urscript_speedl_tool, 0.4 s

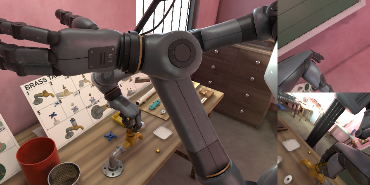R -28 580 644, 1 100 -4, 87 -3 -50, 11, tips 17 33 123, 24 58 124, 6 63 124, -13 42 57. L -157 97 331, -86 -17 49, 49 2 87, 96, tips 17 13 122, 29 -106 123, 6 -107 125, -18 -107 121. Base. Camera 721, 0 55 84, 100 0 0

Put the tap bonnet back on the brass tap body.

speedl(in_tool([-0.002, 0.004, 0.002, 0.04, 0.02, 0.07]), a=5) # right
rq_move(255) # right
set_thumb([0.000, 0.000, 0.000]) # right
set_index([0.000, 0.000, 0.000]) # right
set_middle([0.000, 0.000, 0.000]) # right
set_ring([0.000, 0.000, 0.000]) # right
speedl(in_tool([0.000, 0.000, 0.000, 0.00, 0.00, 0.00]), a=5) # left
rq_move(0) # left
set_thumb([0.000, 0.000, 0.000]) # left
set_index([0.000, 0.000, 0.000]) # left
set_middle([0.000, 0.000, 0.000]) # left
set_ring([0.000, 0.000, 0.000]) # left
set_base([0.000, 0.000, 0.000])
